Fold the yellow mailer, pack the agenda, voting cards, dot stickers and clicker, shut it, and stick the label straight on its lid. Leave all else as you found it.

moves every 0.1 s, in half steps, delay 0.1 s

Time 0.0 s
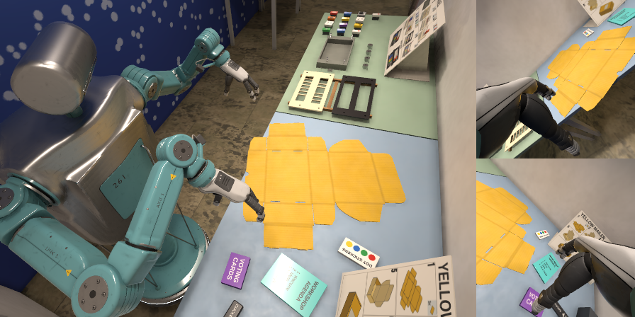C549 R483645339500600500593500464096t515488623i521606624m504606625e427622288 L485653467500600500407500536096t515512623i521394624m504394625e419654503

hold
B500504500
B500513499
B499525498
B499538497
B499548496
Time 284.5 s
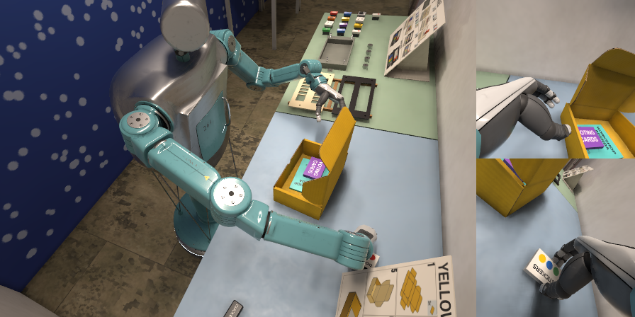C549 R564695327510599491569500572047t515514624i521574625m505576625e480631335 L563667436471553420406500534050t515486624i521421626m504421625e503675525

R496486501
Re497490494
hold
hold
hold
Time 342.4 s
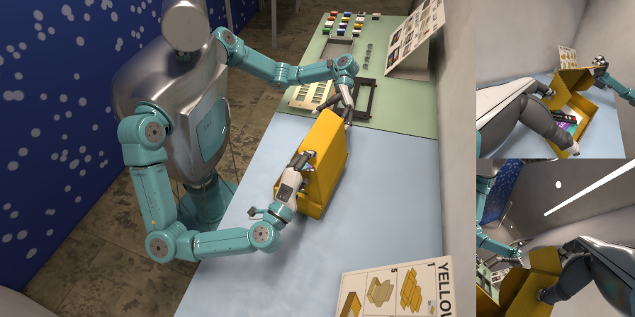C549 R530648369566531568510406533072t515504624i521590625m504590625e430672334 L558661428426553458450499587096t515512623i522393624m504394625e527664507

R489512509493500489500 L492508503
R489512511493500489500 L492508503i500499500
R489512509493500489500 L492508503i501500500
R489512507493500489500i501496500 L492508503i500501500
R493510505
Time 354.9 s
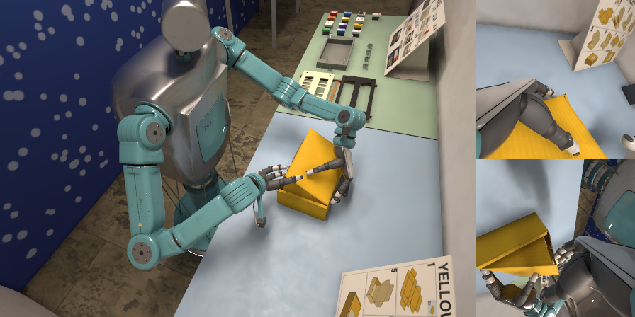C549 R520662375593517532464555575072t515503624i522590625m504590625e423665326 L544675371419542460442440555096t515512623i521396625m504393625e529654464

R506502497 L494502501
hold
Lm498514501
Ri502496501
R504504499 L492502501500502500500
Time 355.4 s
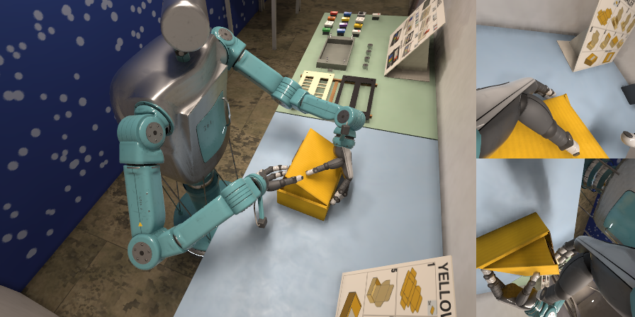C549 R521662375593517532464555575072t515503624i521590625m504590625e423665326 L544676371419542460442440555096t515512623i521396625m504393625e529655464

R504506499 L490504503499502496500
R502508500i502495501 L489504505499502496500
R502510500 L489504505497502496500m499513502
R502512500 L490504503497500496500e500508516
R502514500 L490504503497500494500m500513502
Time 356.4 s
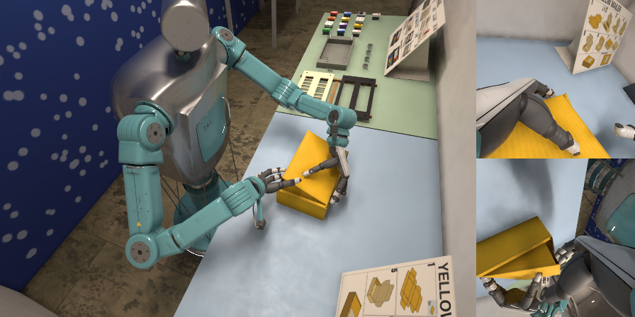C549 R520666376593517532464555575072t515503624i521590626m504590625e420667327 L543677372424549457435452559096t516512623i521396625m504395626e528659470

R502512498i501496500 L490506503499500496500
R502512498 L490506503497500496500m499512501
R502512498 L490506503497502496500
R502508498 Lt500499500m499511501
hold
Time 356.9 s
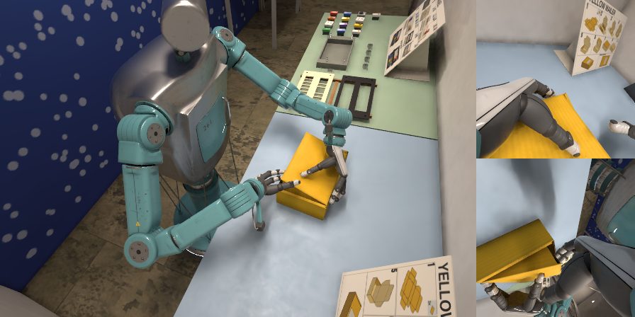C549 R519669376593517532464556575072t515503624i521591625m504590625e419667328 L542678372427552455433458561096t515513623i521396625m504395625e527661472

hold
R500502498i502494501 L496502499m500510501
R496502499 L498502500500500500500
R494502501 L498502500498500498500t499499500
R494500501 L500502500498500498500
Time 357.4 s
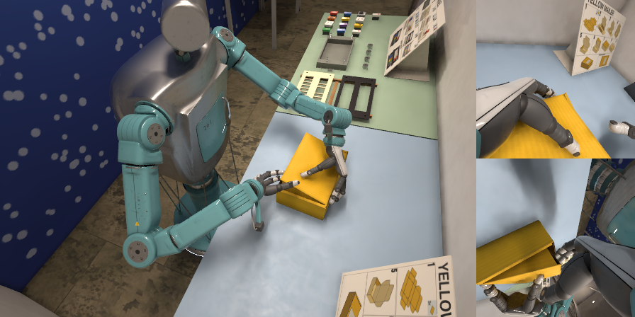C549 R518669376593517531464556575072t515503624i521590626m504590625e418667328 L542678372428552455432459561096t516513623i521396625m504396625e527661472

R492498499500502500500 L500502500498500498500m500508501
R490496499i501495500 L498502500499500496500m500507501
R488494498 L496502501499500496500m500506501
R488494500i500496500 L496502503499500496500m500505501
R488494498 L498504504497500494500t497497500m500503500
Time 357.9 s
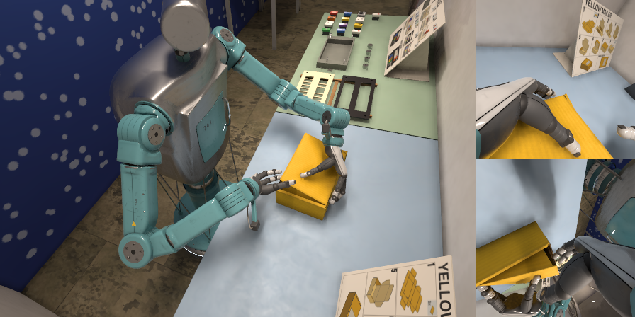C549 R515668376594517531465556575071t515503624i523588626m504590625e415666327 L542678372429554454431462561096t517513622i521396625m504398626e526662473

R491494495i499499500 L496506503493500489500t496499499m500502500
R491494493i499503500 L496508503493500489500t495500499m500501500
R491494493i499504500 L496508503493500489500t494502498m500499500
R491494495i499504500 L496510501494500487500t494502499m500498500
R491494495 L496510501494502487500t494502499m500496499
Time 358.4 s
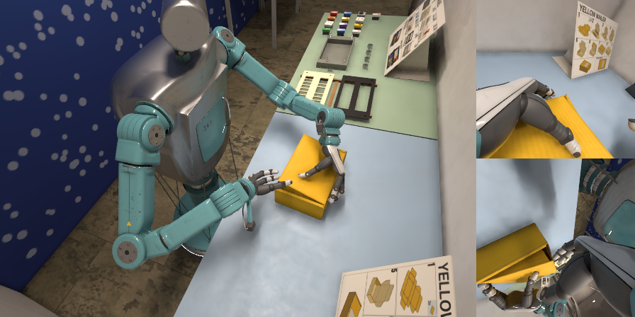C549 R513667375594517531465556575071t515503625i521589626m504590625e412664326 L541679373434557451428471563096t517514621i521396625m504399626e525665476

R493494495 L498508504495502489500m500496499
R495494493 L498506504495500491500t495501499
R495494495 L498506504495500491500m500498500
R495496495 L498508502495500491500
R497496496 L498508502495500489500
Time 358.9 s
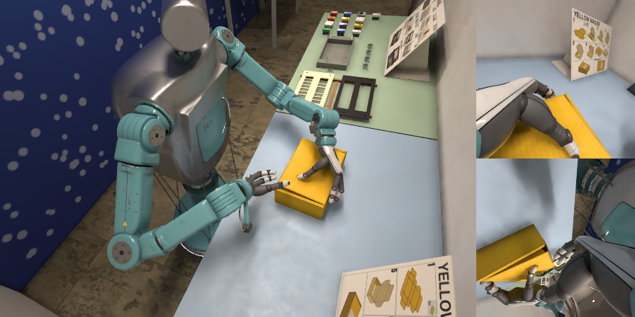C549 R511665373594517531465556575072t515503625i521590626m504590625e410663325 L541680373439560448426480564096t515515620i521396625m504394625e523667478

R497496494 L498508504495500491500
R497494494 L498508504495500491500
R497494494 L498506502495500491500
hold
hold
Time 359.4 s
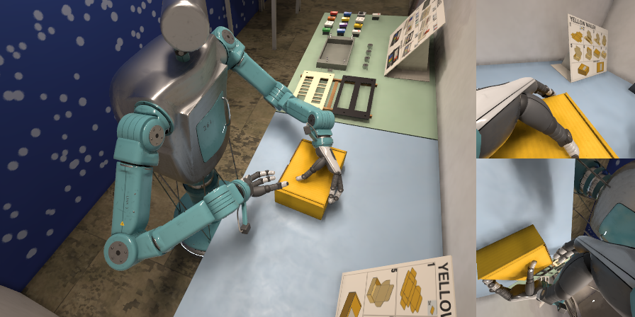C549 R510664372594517531465556575072t515503625i521590626m504590625e409661324 L540681373443562446425488565096t514515620i521396625m504393625e522669480

Lt497500500
hold
Lt498500500
L500504500498500498500
L500506500
L500506500499500496500t498500500
hold
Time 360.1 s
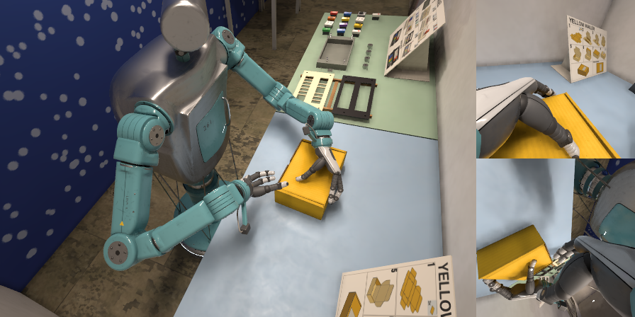C549 R510664372594517531465556575072t515503625i521590626m504590625e409661324 L541682373444562445425489565096t514516620i521396625m504393625e522669481

L500506500t498500500
L500506500498500498500
L500506500
hold
hold
R493492493 L503492504t496499500
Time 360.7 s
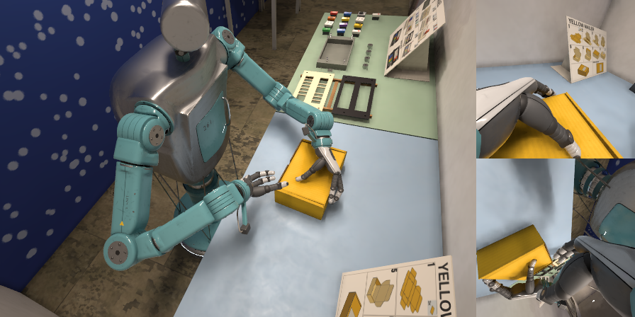C549 R510664372594517531465556575072t515503625i521590626m504590625e409661324 L541682373444562445425490565096t516517620i521396625m504393625e522670481

R486484486 L511476509
R481478477502504500500 L522460521
R481478473506508503500 L528452530500500498500t501497502
R485480472508512503500 L533454540501502496500t503497503
R489482472510514503500 L535460545501506492500
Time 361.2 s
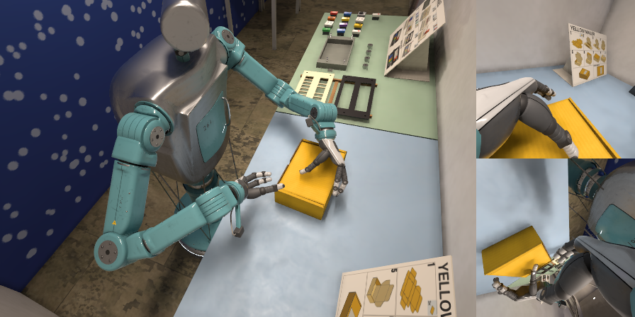C549 R507660368594517528467554577072t515503625i521590626m504590625e405658323 L545675377445563445425490565096t512515621i521396625m504393625e525667483

R493486475511518505500 L535470545502510486500t502499501
R495490475513520506500 L533478542503514478500
R497490477513520506500 L529486538503516474500
R497488479513520506500 L530488536504518472500
R497488477513522506500 L530490536504518472500
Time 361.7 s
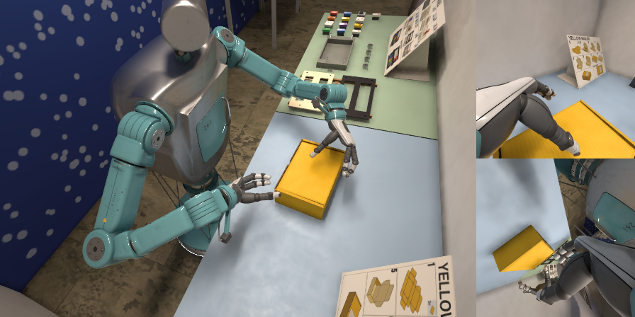C549 R505656360597520513479543588072t515503625i521590626m504590625e398656324 L554668390451573452432502573096t516512623i521396625m504393625e531660492

R497488477515522506500 L531488538504518472500
R499490478513520506500 L530488536504518472500
R501490480513520506500 L530488536504518472500
R499488480513522506500 L530490536504518472500
R499488478513522506500 L528492536504518472500
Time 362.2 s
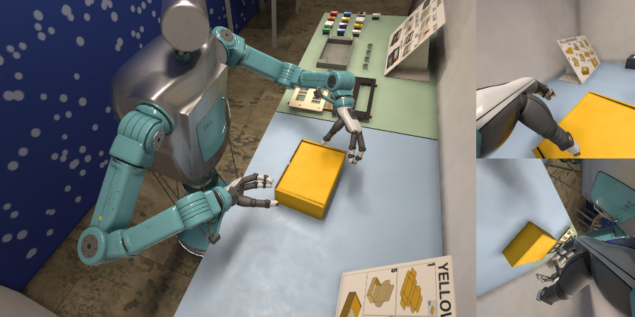C549 R504653354597524499493532595072t515503625i521590626m504590625e395656326 L562665399463584461445514582096t516513623i521396625m504393625e534656496

R499488478513520506500 L528490536504518472500
R499488478513520506500 L527488538505518472500
R499490478513520506500 L527488540505518472500
R499490480513520506500 L526490537504516472500
R500490482511518505500 L523494529503514478500
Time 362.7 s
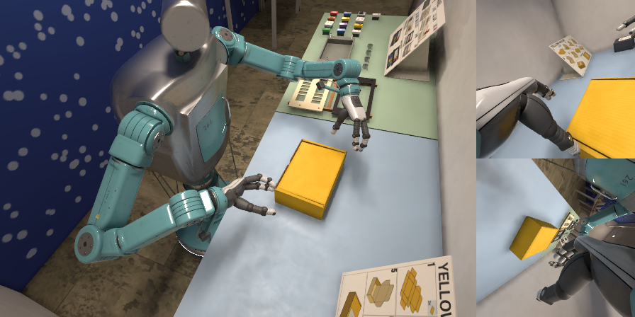C549 R504650347594531483512518598072t515503625i521590626m504590625e392655326 L571663410482594469467524591096t516513623i521396625m504393625e536651503

R500492486508512503500 L516496520502510484500
R499496492504506501500 L509498511501506492500
hold
hold
hold
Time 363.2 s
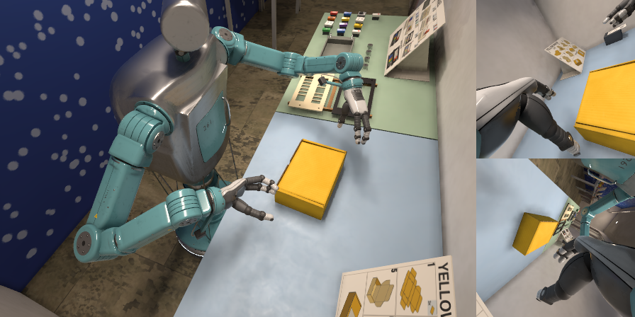C549 R503649344591534477519514597072t515503625i521590626m504590625e392655327 L574662414490595471475526593096t516513623i521396625m504393625e537650504

B496500500
B484500500
B468500500
B455500500
B450500500
